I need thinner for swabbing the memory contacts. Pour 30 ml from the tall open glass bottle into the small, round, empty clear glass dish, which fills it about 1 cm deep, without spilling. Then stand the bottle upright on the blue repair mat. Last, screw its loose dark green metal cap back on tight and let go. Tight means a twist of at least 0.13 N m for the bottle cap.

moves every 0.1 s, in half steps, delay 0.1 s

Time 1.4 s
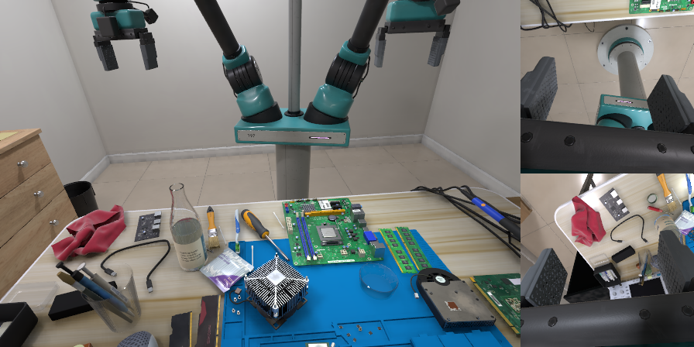C529 R423520421500600500598500480094 L572524405500600500402500520094

hold
R499502498500494503500
R496506498499484508495
R493514493498466514500
R489518488496446522494
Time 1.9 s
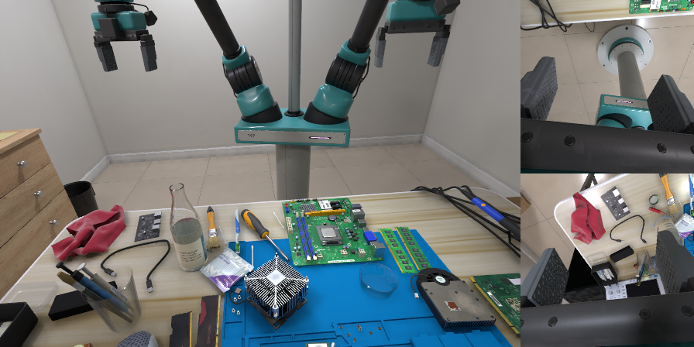C529 R423521420496600499599504489089 L572524405500600500402500520094

R491524484498432528500
R493524480499424533495
R495524476502424533500
R500524473505424534495
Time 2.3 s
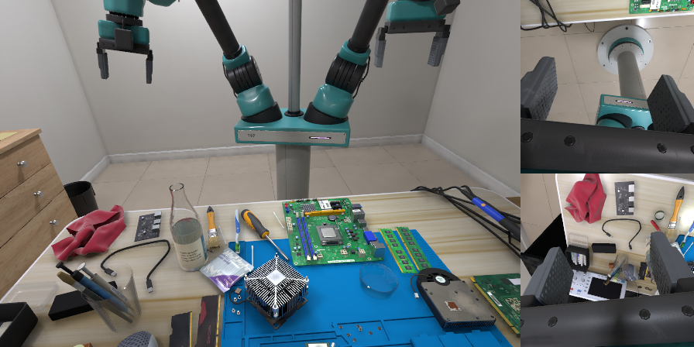C529 R421526416477597491589525539080 L572524405500600500402500520094

R506526471506424533500
R512526469508424531494
R518528467511424532500
R523532466511424532494
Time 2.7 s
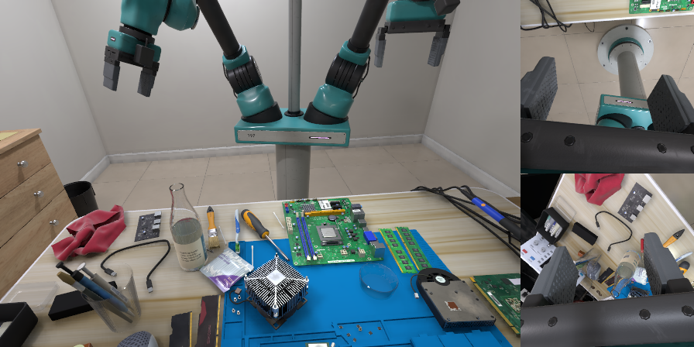C529 R423531410463590479546538580069 L572524405500600500402500520094

R528536467512424531500
R534542465512424531493
R540550464512424531500
R543558464514424529492
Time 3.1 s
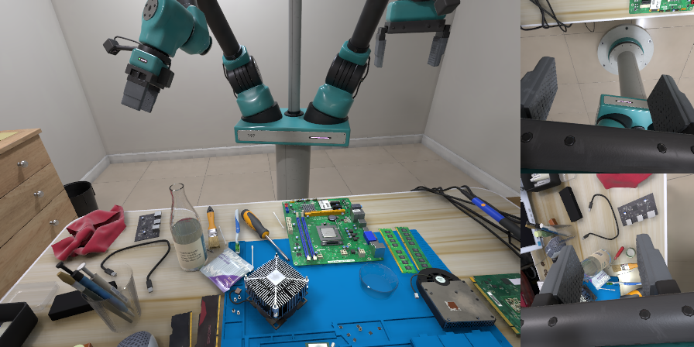C529 R430540402459583464485533593056 L572524405500600500402500520094

R549570465515426528500
R554584466515426528500
R553598467513428525500
R548606471512436521500
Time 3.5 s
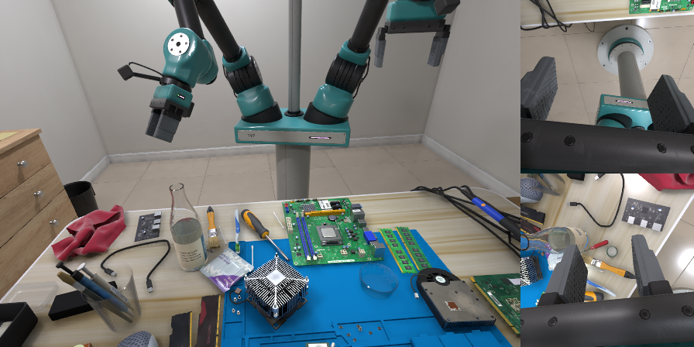C529 R441556395465580451431513571048 L572524405500600500402500520094

R540612476511448515500
R529620479509458509503
R517618483507472503500
R509616486506480501495
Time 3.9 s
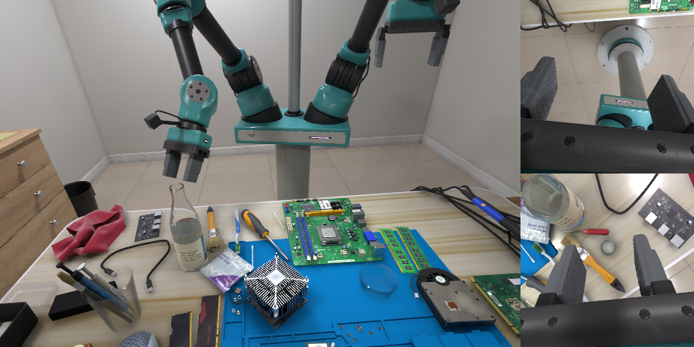C529 R449581390475581446409500542051 L572524405500600500402500520094

R502590489502490499500
R497562492500496497500
R498532497
R497512500
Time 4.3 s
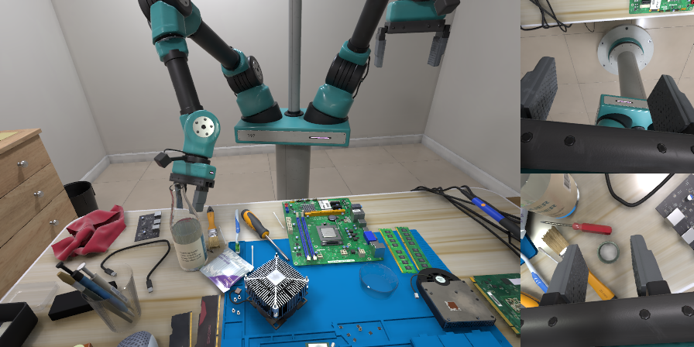C529 R449598388480582447406500535046 L572524405500600500402500520094

hold
hold
R500502500
R501508494
R499518488
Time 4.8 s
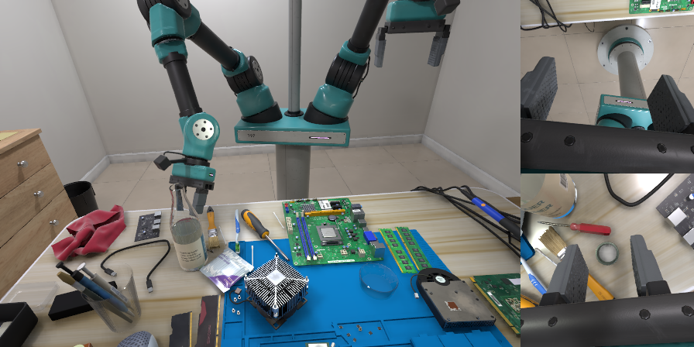C529 R449599388480582446406500535046 L572524405500600500402500520094

R500534483
R500546480
R501546487
R498532494
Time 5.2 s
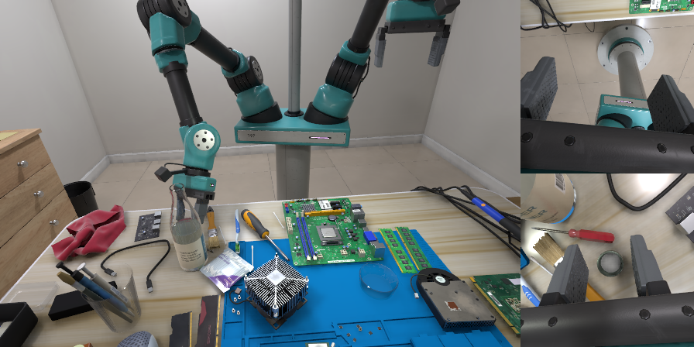C529 R449606384480582447406500535046 L572524405500600500402500520094

R499518498
R500508500
hold
hold
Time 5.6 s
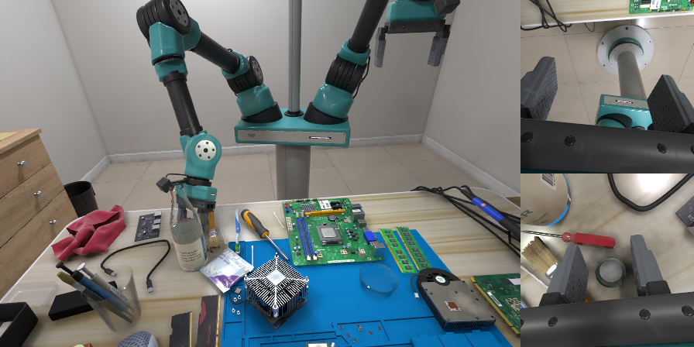C529 R449610384480582446406500535046 L572524405500600500402500520094

R499500498500500500460
R499500498500500500460
R500500500500500500460
hold
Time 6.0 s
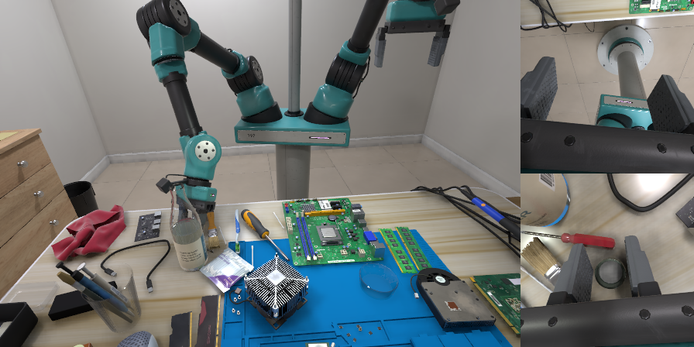C529 R449611383480582446406500535031 L572524405500600500402500520094

hold
hold
R501484502 L496500498
R498464504500502500500 L490502493501496502496
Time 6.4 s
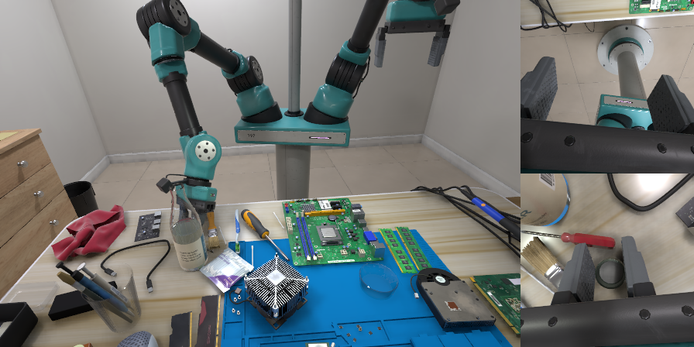C529 R449610384480582446406500535030 L572524405500600500402500520094

R479440508499516498500 L479504488502494506500
R451426511498534497500 L471506484503492508492
R425430509498552494500 L460506479503488508500
R408442509500566493500 L449508473504486509488
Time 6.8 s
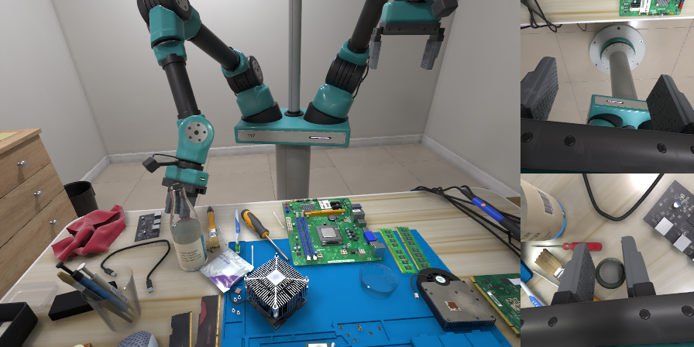C529 R442597385473582449414503551030 L567524402496600501401495515088

R407456518501570492500 L442508470507486513500
R415464526503570488500 L439510470507484513495
R424474535504572485500 L437512471507484513500
R437480543507572483500 L436512472507484513495
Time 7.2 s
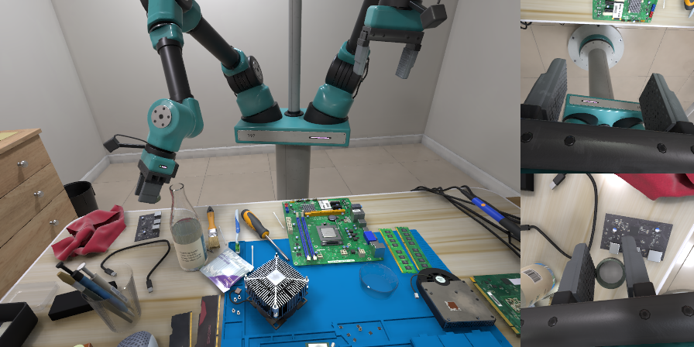C529 R423588389459585468450508586030 L554526396487599505401487503075

R455488550510568480500 L437512474507484513500
R469492552511566477500 L435512475508484514495
R487494554513566473500 L434510476508486514500
R504496554514564468500 L434510476507486513495
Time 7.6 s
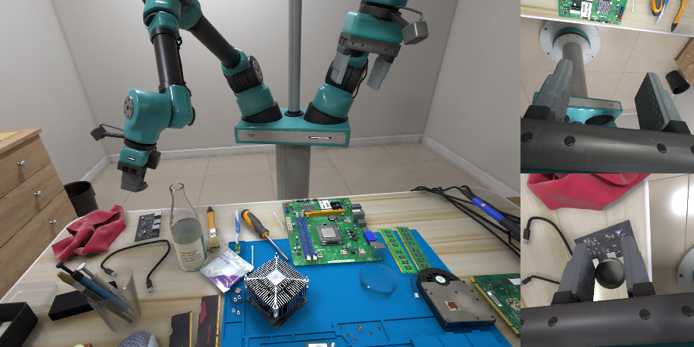C529 R414585400464593494499506600030 L540529391477597508403477491066

R523498550514562465500 L433512479508486511500
R539496544515558462500 L436512480509486513495
R556492536514556455500 L433514479509486513500
R569486527514552451500 L433512482509486513495
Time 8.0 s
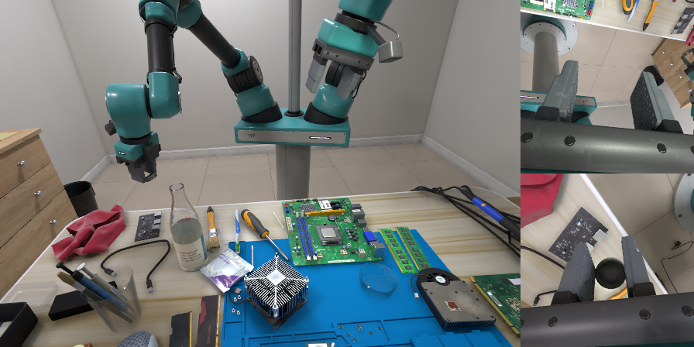C529 R420584410492599514542491590030 L526531386467594512407470479056

R581482516514548448500 L434512484509488513500
R591472506512546445500 L433512486509488513500
R596462493510542441500 L433512486511488512500
R598450481508538440500 L432512487511488512500
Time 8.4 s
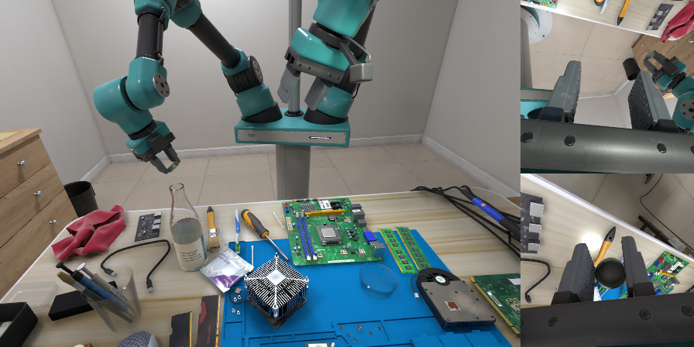C529 R438579413535592518562463569030 L511534383458589515412464468051

R599438470505534435500 L432514487511488512500
R596428463504532433500 L431512490511488512500
R588418454500528431500 L433512492511488512500
R583408448496526429500 L431512493511488512500
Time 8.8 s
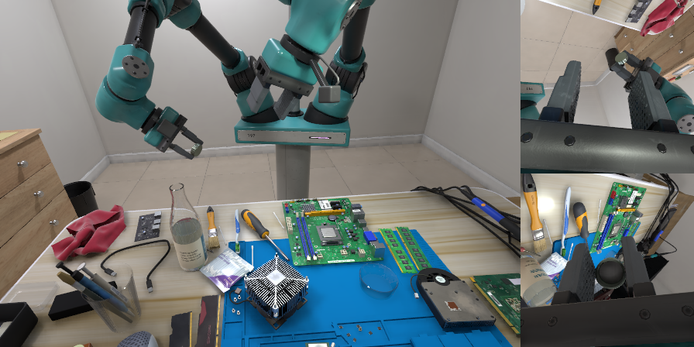C529 R459565407575565507553433553030 L496536380449584518419460457051

R569402445491524430500 L437512494513490511500
R557400442490522431500 L439512494513492511500
R538414443486520433500 L450508496510492510500
R526434447486518439500 L460506499507494507500
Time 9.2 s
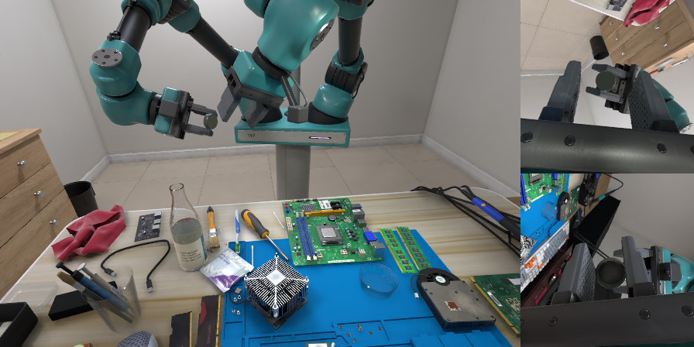C529 R473545395597521490523417551030 L483539379441578522426458448051

R513474466488512459500 L473504500505496504500
R505510486494506477500 L484504499502498503500
R499516496
R499510498
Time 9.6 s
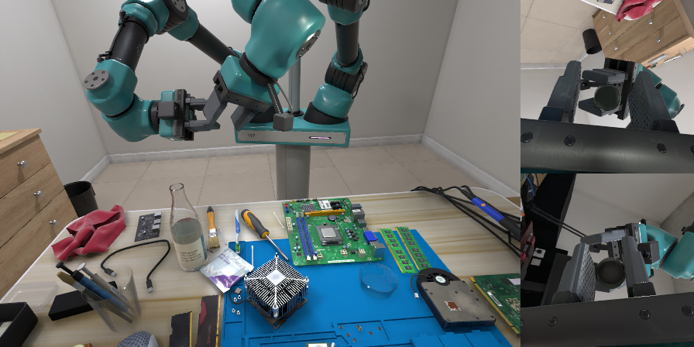C529 R475541389598494482505417556030 L478540379438575522428458445051

hold
L500500500
L498500501
L495500504
L489500505
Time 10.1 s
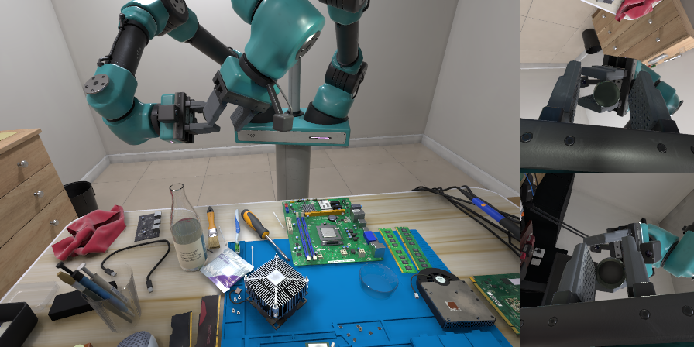C529 R475541389598494482505417556030 L477540379438575522428458445051

L481502511
L478504514
L481504514
L487504509
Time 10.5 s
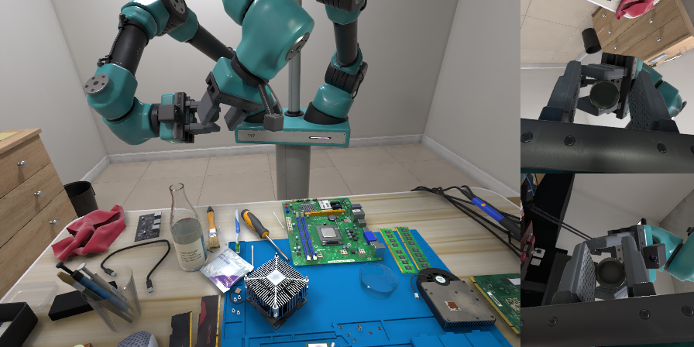C529 R475541389598494482505417556030 L474540381438575522428458445051

L492502506
L497502502
hold
L500502500500500500460
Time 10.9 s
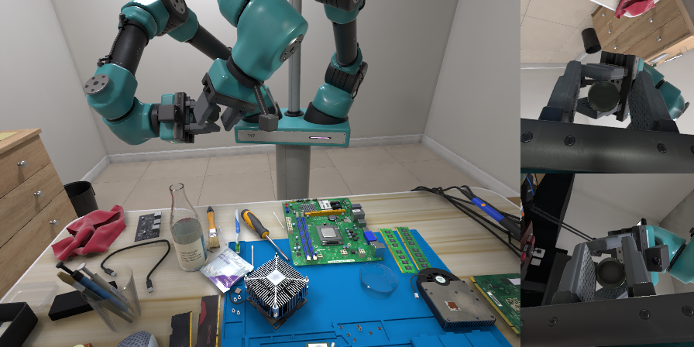C529 R475541389598494482505417556030 L472541382438575522428458445051

L500500500500500500460
L500500500500500500460
L500500500500500500462
L500500500
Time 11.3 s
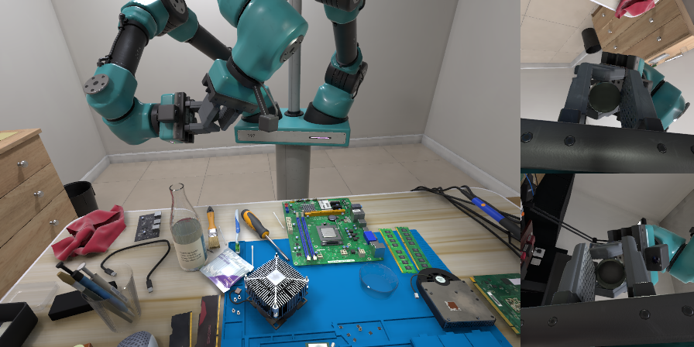C529 R475541389598494482505417556030 L472541383438575522428458445031

hold
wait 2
R500500500500500500521
hold
hold
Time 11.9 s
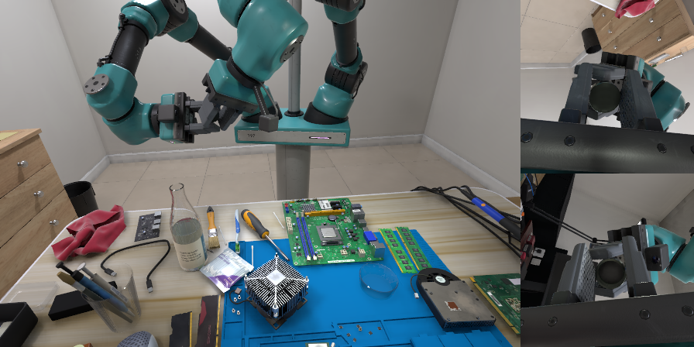C529 R475541389598494482505417556036 L472541383438575522428458445030

hold
hold
hold
R495504506
R483510514
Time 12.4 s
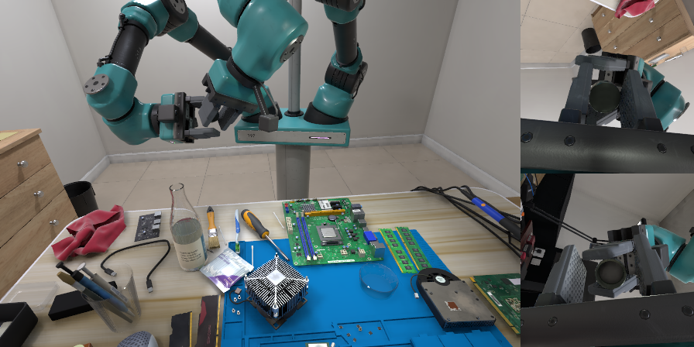C529 R475541389598494482505417556051 L472541382438575522428458445030

R473516517509504496504
R468522513529512489500
R466526505549518482505 L500494500
R468528496558522478500 L501486502
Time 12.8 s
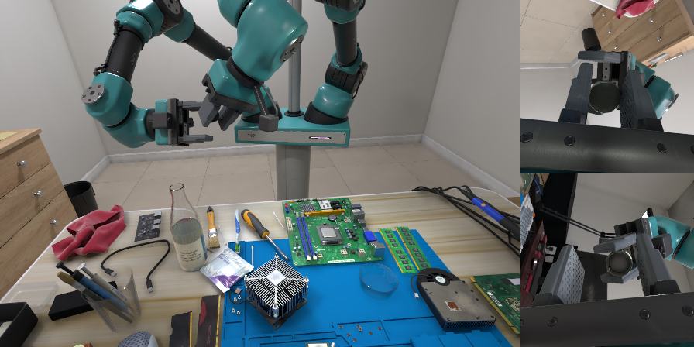C529 R469545392596492475503410543059 L472541383438575522428458445030

R468530493560524474505 L503470500
R468530493561524471500 L504454499
R466532495561522468505 L503452500
R466534495558522468500 L504466502
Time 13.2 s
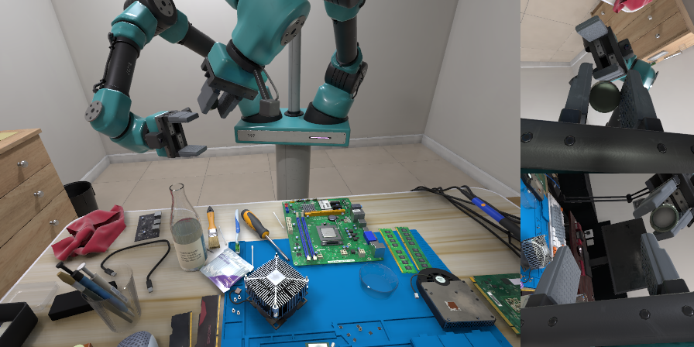C529 R462551391588489454487401499068 L473533383438575522428458445030

R466536495557522466505 L501480502
R468538493558522464500
R468542493556522462506
R468544493555524460500
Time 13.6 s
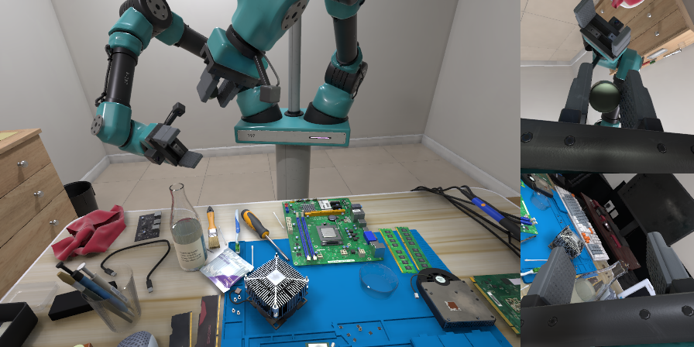C529 R455559389577491436459417462078 L473530383438575522428458445030

R469548491554524459507
R472550488551524458500
R474558484552524455507
R480562480551526454500
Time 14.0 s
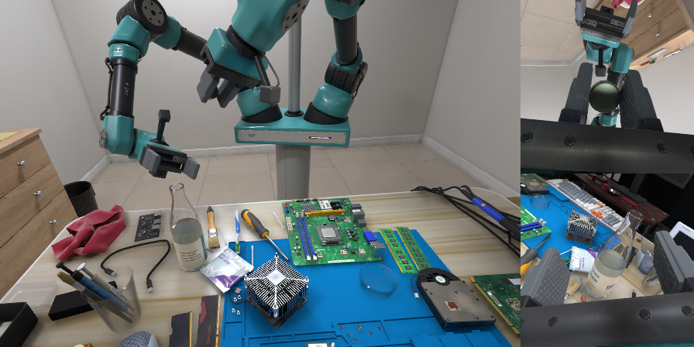C529 R449570387562498422430454446091 L473530383438575522428458445030

R493566466544524458500
R507570448538522463500
R517560446527516473500
R523540456512508486500
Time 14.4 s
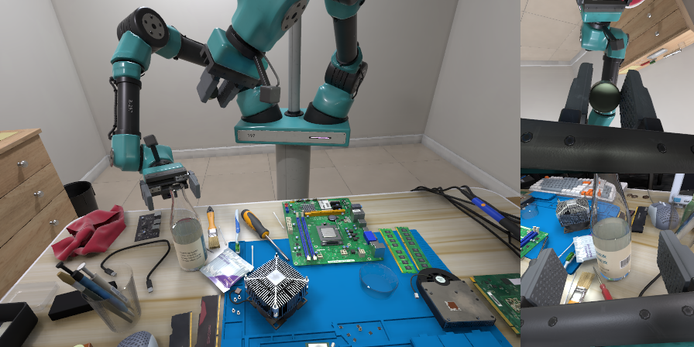C529 R448585378549508413413495451094 L473530383438575522428458445030

R517518473
R509506489500502500500
hold
hold
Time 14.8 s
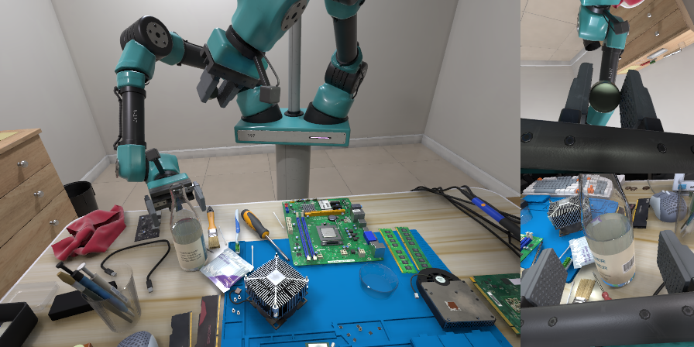C529 R451588374547509412412500453094 L473530383438575522428458445030

hold
R505504489
R511510477
R521516458
R528518443
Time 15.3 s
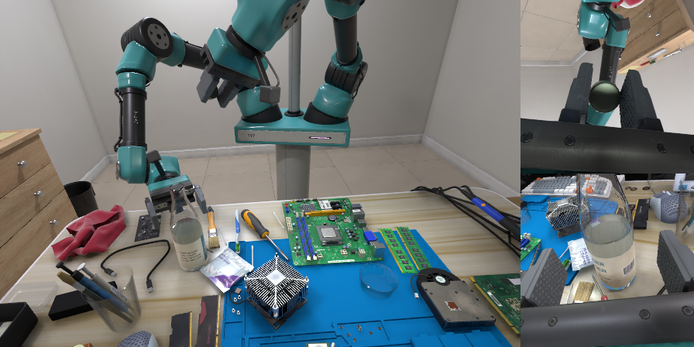C529 R452589371547509412412500453094 L473530383438575522428458445030

R527516446
R520508463
R510504480
R506502491
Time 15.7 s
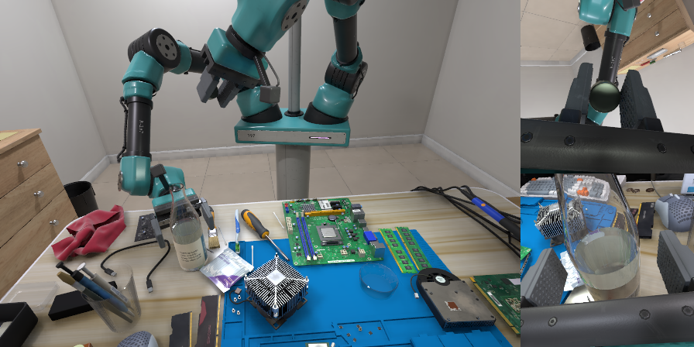C529 R457592361547509412412500453094 L473530383438575522428458445030

R502500496
hold
hold
R500500500500500500460
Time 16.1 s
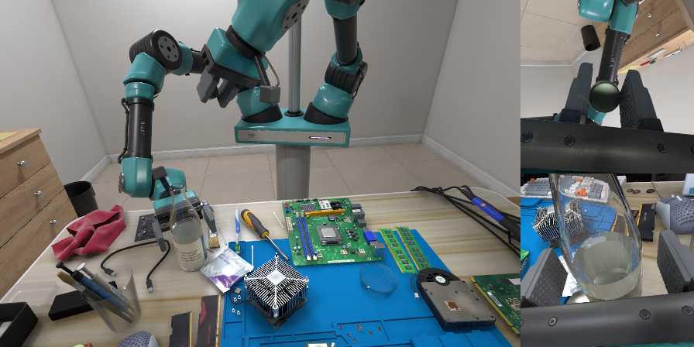C529 R458593359547509412412500453094 L473530383438575522428458445030

R500500500500500500460
R500500500500500500460
R500500500500500500460
R500500500500500500460
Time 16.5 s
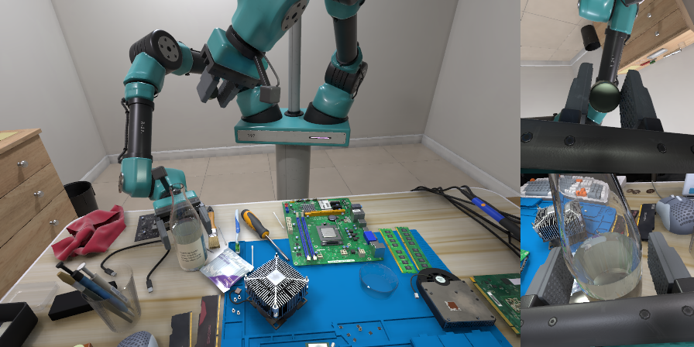C529 R458593359547509412412500453072 L473530383438575522428458445030

R500500500500500500460
R500500500500500500490
R500500500500500500490
R500500500500500500490
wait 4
R500490500
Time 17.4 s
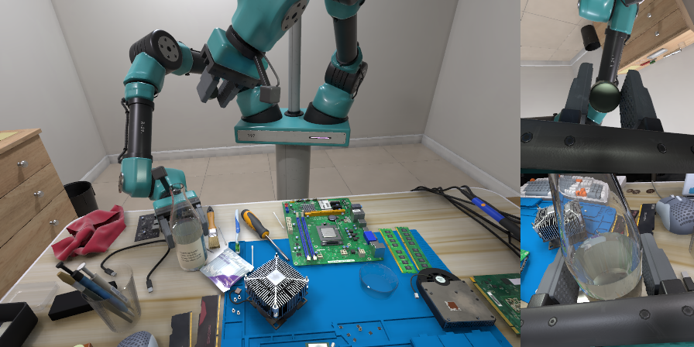C529 R458593359547509412412500453061 L473530383438575522428458445030

R500474500
R510448500
R526432499
R554442496502502496500
